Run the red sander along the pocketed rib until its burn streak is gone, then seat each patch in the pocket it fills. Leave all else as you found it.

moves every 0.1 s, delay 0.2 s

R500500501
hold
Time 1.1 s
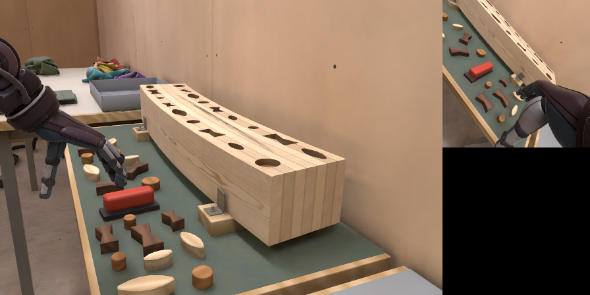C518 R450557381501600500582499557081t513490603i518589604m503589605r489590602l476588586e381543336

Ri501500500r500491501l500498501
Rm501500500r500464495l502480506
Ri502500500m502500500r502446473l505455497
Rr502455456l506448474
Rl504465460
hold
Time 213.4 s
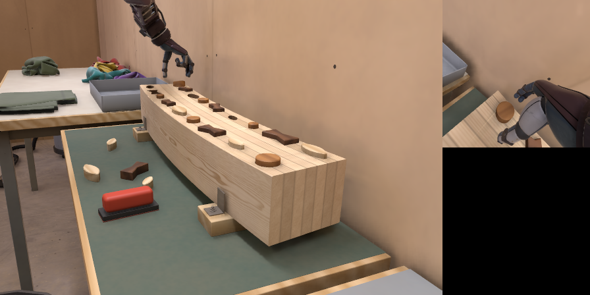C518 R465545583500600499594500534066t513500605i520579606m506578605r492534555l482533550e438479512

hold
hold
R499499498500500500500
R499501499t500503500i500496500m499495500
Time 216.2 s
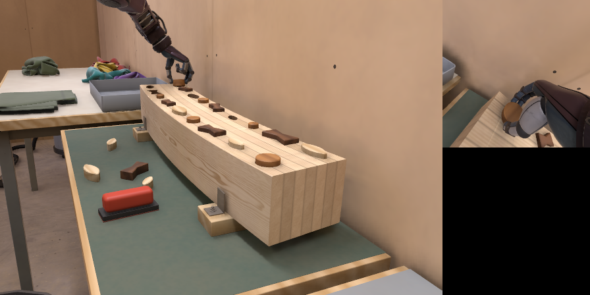C518 R466550585500600503597500523035t513515604i520562605m505563605r492533550l482533546e434483515

R501496496515500505500t501508499i500497500m500497500r500502500l500501500
R499497497515500505500t501509499
R499499498513500504500t501507499r500501499
R499499498508500502500t500505499r499500500
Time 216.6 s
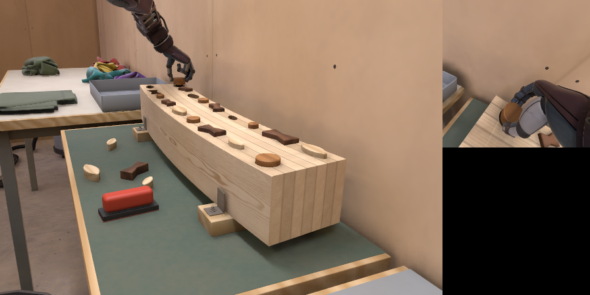C518 R466549584493596526597501522035t513515604i520562606m505563606r492535550l482534545e442483505

Rt500503499i500497499m500497499
Rt500503500i500498500r500500502l500500501
Rt500503500m500498499r500500502l500500502
R498500500499500499500t500506500i499498500
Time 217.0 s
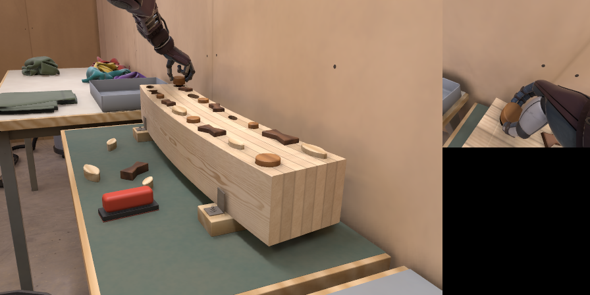C518 R466549584492595531597501522035t513514604i520562605m505563605r491535550l482534545e443484502

R498501500495500497500m500497499e497495508
R498502501492500496500t500505499m500498499l500500499
R499500501494500497500t500504500m500498500
Rt500503500l501500500
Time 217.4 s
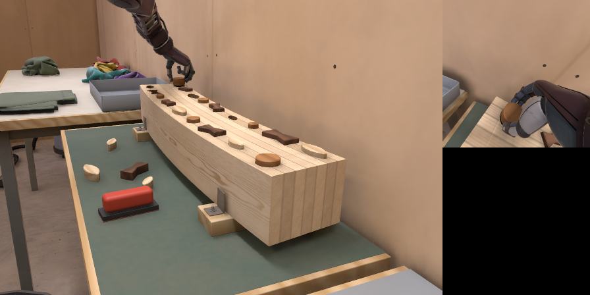C518 R466549584495597525597499523035t513515605i519562606m505563605r491535552l482534547e442483505

R499499499i500498500
Ri500499500r500499501
Rt500503500l500499501
R499501500m500499500r500499502
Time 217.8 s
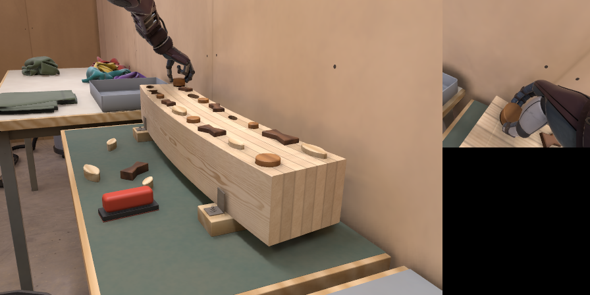C518 R466549584496597523597499523036t513514605i520562606m505563605r492535552l482534547e441483506

R499503499t500502499l500500501
R499505499l500500501
R499505500
R499504500
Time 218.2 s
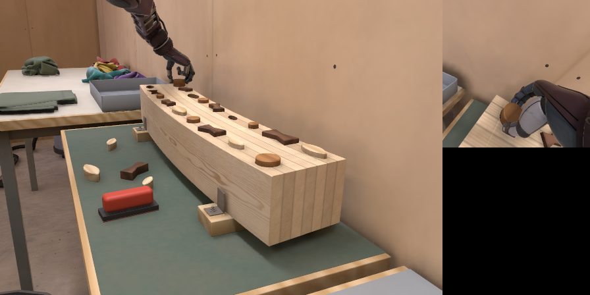C518 R466551584496597523597499523036t513514605i520562606m505563606r492534554l482533548e441484506

R499503499t500505500i500498499m500498499
R498502498t500507499i500497499m500497499r500501499l501500499
Rt500509499r500500498l501501498
Rt500510498i499495499m500495499
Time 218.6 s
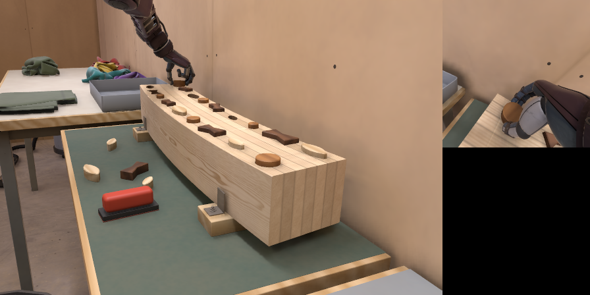C518 R466552584496597523597499523035t513515604i520562605m505563605r492534554l482533548e440484506

Rt500511498i499494499m500494499r500500498l500500498
Ri499493499r500500498l500500498
R499500499503500500500r500500498
R499499499507500500500r500500498l500501498
R499498499508500500500t500510499i499494499r500500498
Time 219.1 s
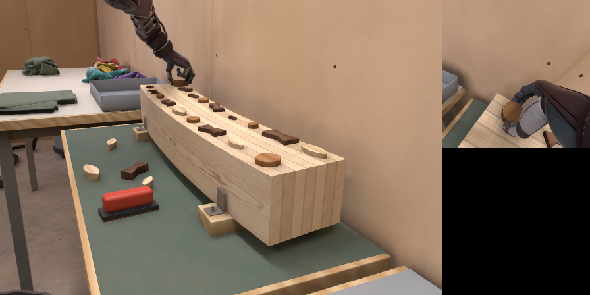C518 R466552584496597524597498523034t513516604i520562605m506563605r492534551l482534545e441485506

R498498499507500500500t500509499i500495499m500495499r500501498l500501498
R498498500505500500500t500508499m500496499
Rt500506499i500497499m500497499
Rt500505500i499498500m500498500r500501501l500500501
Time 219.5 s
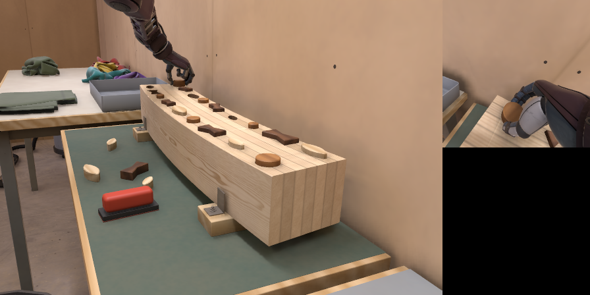C518 R466552584496594533597496522034t513515604i520561605m506562605r492535548l482535543e442486502

Rt501504500l500499502
Rt501505500r500500502l501499503
R499500499501500501500
R500502499503500502500t501504499r500499502
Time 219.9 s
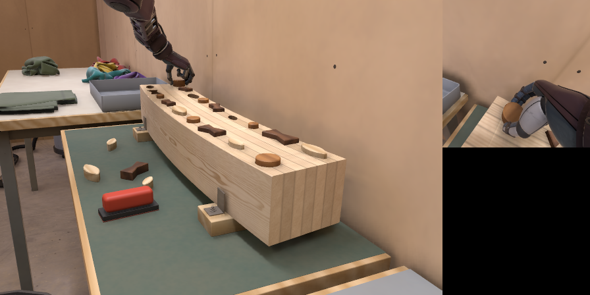C518 R466552584496594534597496522035t512514605i519562606m506563605r492535550l482534545e442486502

R500503500503500503500t501503500i500498500l500500501
R499502500503500502500m500499500r500500502l500500502
R499502500
hold
